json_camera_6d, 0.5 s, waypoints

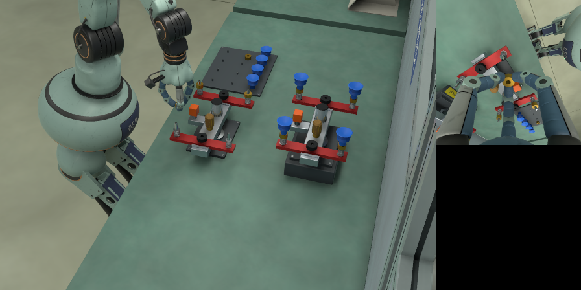R -110 -117 1724, 1 74 67, -20 -66 73, 15, tips 0 -15 146, 14 7 145, -14 9 146. Base. Camera 1230, -1 -75 -66
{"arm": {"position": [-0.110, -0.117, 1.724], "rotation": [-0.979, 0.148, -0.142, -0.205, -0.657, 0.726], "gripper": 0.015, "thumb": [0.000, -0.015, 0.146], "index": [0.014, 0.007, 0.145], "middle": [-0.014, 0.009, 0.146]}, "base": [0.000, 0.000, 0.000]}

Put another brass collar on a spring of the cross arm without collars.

{"arm": {"position": [-0.119, -0.084, 1.720], "rotation": [-0.979, 0.143, -0.147, -0.205, -0.650, 0.732], "gripper": 0.000, "thumb": [0.000, -0.003, 0.140], "index": [0.001, 0.002, 0.138], "middle": [0.002, -0.002, 0.136]}, "base": [0.000, 0.000, 0.000]}
